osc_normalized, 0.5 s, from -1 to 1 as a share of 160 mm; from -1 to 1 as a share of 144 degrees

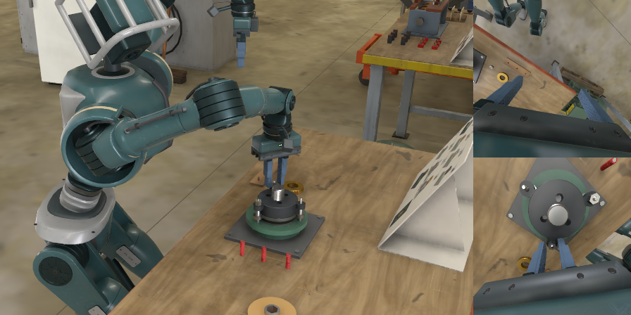R 423 -66 104, 0 0 -100, -88 -48 0, 24. L 325 328 295, 0 0 -100, 0 100 0, 110. Base. Camera 371 -1418 822, -3 90 -44, 100 4 2

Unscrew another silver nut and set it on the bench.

[0.004, -0.003, 0.001, 0.000, 0.000, 0.130, 1.00, 0.000, 0.000, 0.000, 0.000, 0.000, 0.000, -1.00, 0.000, 0.000, 0.000]
